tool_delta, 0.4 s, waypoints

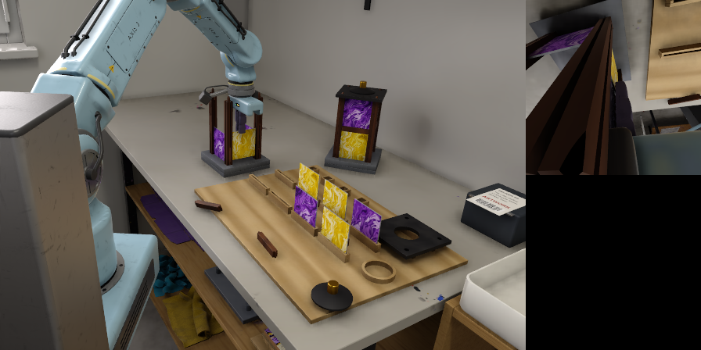R -45 382 1120, 0 100 1, 53 0 -85, 3. Base. Camera 504, 1 42 91, 100 -3 0

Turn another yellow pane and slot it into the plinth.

R500500500500500500513 B500500500
